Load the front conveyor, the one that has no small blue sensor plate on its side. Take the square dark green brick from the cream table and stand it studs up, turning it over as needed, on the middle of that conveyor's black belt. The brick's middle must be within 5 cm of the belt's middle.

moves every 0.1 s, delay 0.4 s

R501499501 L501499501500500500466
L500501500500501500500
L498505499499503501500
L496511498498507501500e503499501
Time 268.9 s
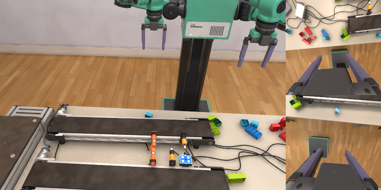C539 R513623488500600500400500507080e476581547 L608616438500600500400500506080e657587485

L494516497497511502500e504497501
L491521496497514502500e503499501
L489526495496517503500e503505500
L487528494496518503500
L488529494496518503500
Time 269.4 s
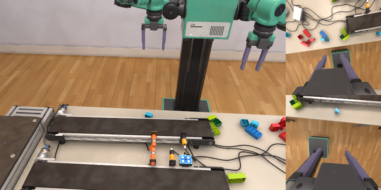C539 R513623487500600500400500507080e476581547 L606620437499600499401500514046e657587485

L488529494495519503500
L487528494495519504500
L487528494496518504500
L487529495496518503500
L487529495495518503500
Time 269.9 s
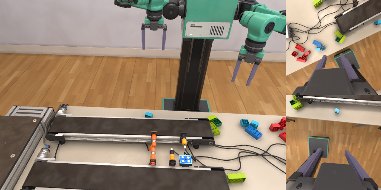C539 R513623487500600500400500507080e476581547 L599635433493600493411497545046e659591485

L488528494495518503500
L489530494496517503500
L489532495496516503500
L491532495496513502500
L492530496497510502500
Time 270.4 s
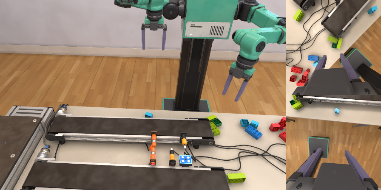C539 R513623488500600500400500507080e476581547 L592651429484598489432497573046e658599485

L494525498498508502500
L497517499498505501500
L499508499
L500502501
hold
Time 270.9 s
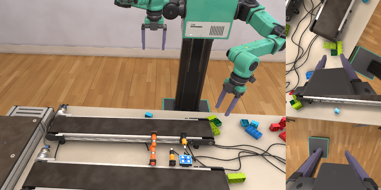C539 R513623488500600500400500507080e476581547 L586668426478597489453499588046e654607485

L501499501
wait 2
L501499501
hold
L502498501
hold
L501499501
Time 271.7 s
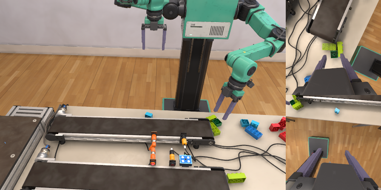C539 R513623488500600500400500507080e476581547 L586672426477597488456500590046e653610485

hold
L500500501500500500460
L499501501
L498502501
L497503500
L497503500
L497503500
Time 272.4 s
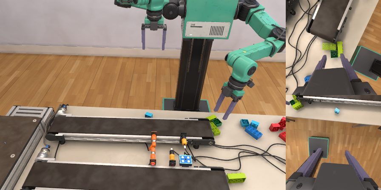C539 R513623488500600500400500507080e476581547 L586672426477597488456500590046e653609485

L497503500500499501500
L498504500
L499504500
L500505501
L501505501
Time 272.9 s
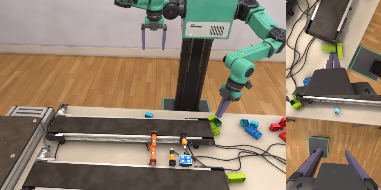C539 R513623488500600500400500507080e476581547 L584673425477597489456500590002e651610484

L501505501
L501505501
L501505501
L501504501
L501504501
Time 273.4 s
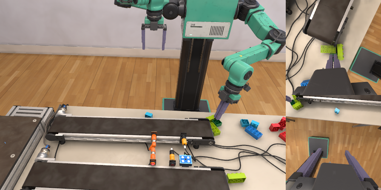C539 R513623488500600500400500507080e476581547 L583676425477597488455500589002e650612485

L501505500
L501505500
L501505501
L501504502
L500504501
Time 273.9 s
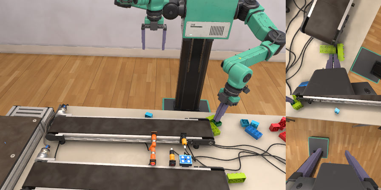C539 R513623488500600500400500507080e476581547 L583679425476597488455500589002e650613485

L500505501
L501499501
hold
hold
hold
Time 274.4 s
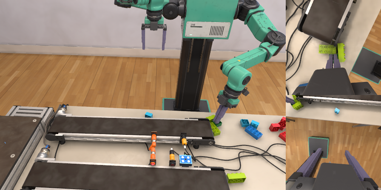C539 R513623488500600500400500507080e476581547 L583682425477596488455500589002e649614485

hold
hold
L501500501
L501501500
L503501497
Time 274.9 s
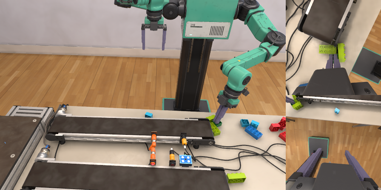C539 R513623487500600500400500507080e476581547 L583682425477597488455500589002e649614485

L506501494
L508501491
L508501490
L508501491
L507501493
L504499496
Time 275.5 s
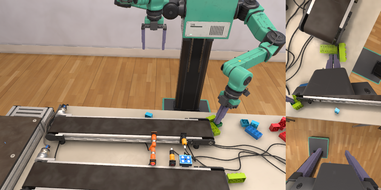C539 R513623488500600500400500507080e476581547 L584682424476596488455500589002e649614485

L502497499
L501495500
L501495501500500500540
L501497501500500500540
L501499501500500500540
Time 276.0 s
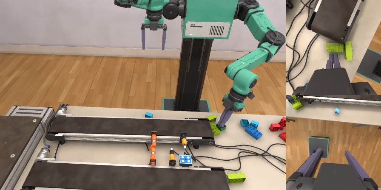C539 R513623488500600500400500507080e476581547 L587682420476597489455499589002e647614485

L501499501499500500534
hold
L501500501500500500500
hold
hold
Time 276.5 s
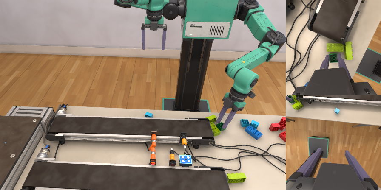C539 R513623488500600500400500507080e476581547 L587681419477597489455500589040e648613484

hold
L502500503
L503503504
L504507504500501500500
L504511504
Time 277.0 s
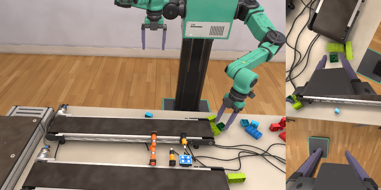C539 R513623488500600500400500507080e476581547 L587681419477597488455500589045e648613484

L502510502500500500500
L501507501
L501503501
hold
L501499501
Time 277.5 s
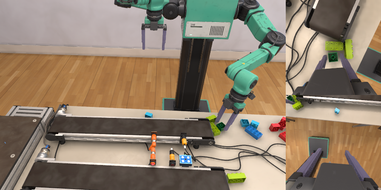C539 R513623488500600500400500507080e476581547 L588684421477597489456500590045e649615485

L501499501500500500460
L501499501500500500460
L500499501500500500460
L500499501500500500490
L501499501500500500490
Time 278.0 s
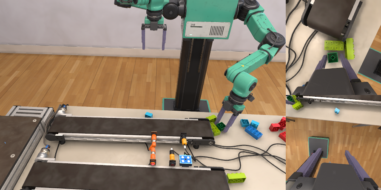C539 R513623488500600500400500507080e476581547 L588686421477597489455500590045e649616485

L501499501500500500490
hold
hold
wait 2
R503499500500501499480 L502496501499500501500
R505499498499502496500 L502492500
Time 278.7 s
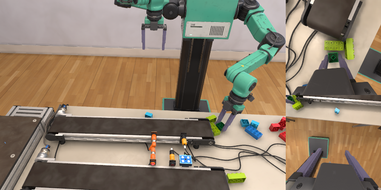C539 R513623488500600500400500507080e476581547 L588686421477597489455500590031e648616485

R508500495498504493500 L501485500500500504500
R510500493498506491500 L499480501500500508500
R512500491497508489500 L498476502501500512500
R514499489496509487500 L497473502501501515500
R515499488496509486500 L495472503501501517500e518496505
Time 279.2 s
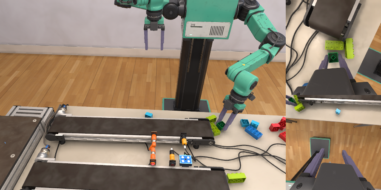C539 R514623487504600499400504509060e476581547 L589684421476596488455500589031e650615485

R515499488497510486500 L493473504501501518500
R515499488497510486500 L490474507500501519500
R515499488496509486500 L487475510500501519500
R515498489496509486500 L485476512501501519500
R515498489496509486500 L484477513501501519500
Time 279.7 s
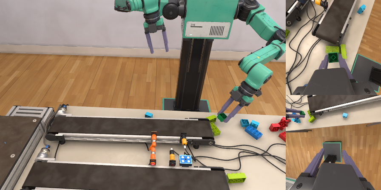C539 R521623480526596492407527523060e475587547 L586671421452587489458488590031e659613488

R514498488496509486500 L484478513501501519500
R514498487496509486500 L484477513501501519500
R514498487497510486500 L484477513501500519500
R514498488497510486500 L484477514500500519500
R513498488496509486500 L485476514500501519500
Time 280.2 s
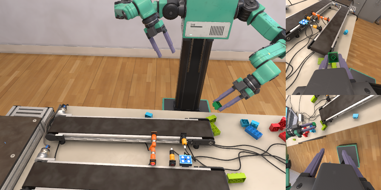C539 R529623473548585480423552536060e474596548 L578658427425565490465474590031e667616493

R513498488496509486500 L485476513500501519500
R513498487496509486500 L485477513501501519500e498512506
R513498487496510486500 L486477513501501519500
R512497487496510486500 L487476513500501519500
R512496488496509486500 L487476513500501519500
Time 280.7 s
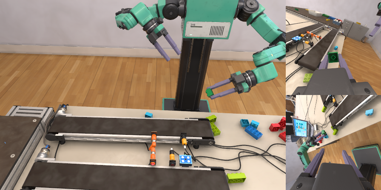C539 R536622466564569465447572544060e476609549 L570645433407536491477463590031e670622498

R512497488497509486500e507517506 L486476513500501519500
R512497487496509486500e508516506 L487477513500501518500
R510497489497508487500 L489479512501501516500
R508497491497507489500 L491482510501501514500
R507498494498506492500 L494487507500500511500
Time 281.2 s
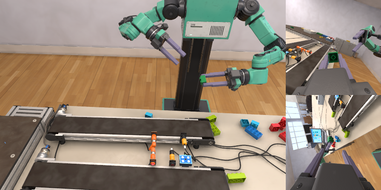C539 R543621458572548449476585546060e480621551 L562633440400502493493457590031e668630502

R505499497498504495500 L497491505500500507500
L499495504500500503500
R501499501
hold
hold
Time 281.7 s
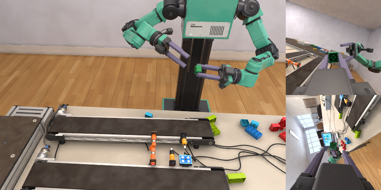C539 R547620453572531438500590544060e484628554 L556624444403476493505456590031e661639506

hold
hold
R501499502
hold
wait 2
R504500499
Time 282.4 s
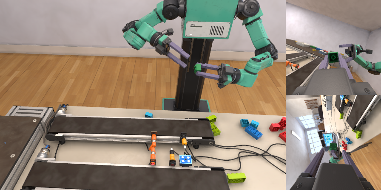C539 R547620453572529437501590543060e484629554 L556623445403475493505456590031e661640507

R507501496
R511502492
R515504489
R517505487501500500500
R517505488
R513503491
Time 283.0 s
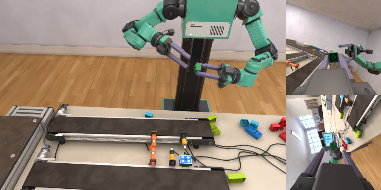C539 R549620452572529437501590543060e484629553 L556623445403475493505456590031e661640507

R508501494
R504500498
hold
hold
R501499501500500500460
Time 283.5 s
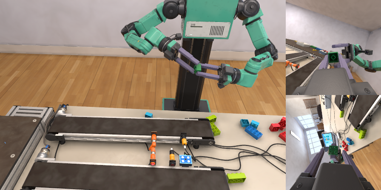C539 R557623445572530438501590544060e484628544 L556623445403475493505456590031e661640507

R501499501500500500460
R500500501499500500460
R500500501499500500460
R501498501500500500490
R501499501500500500490
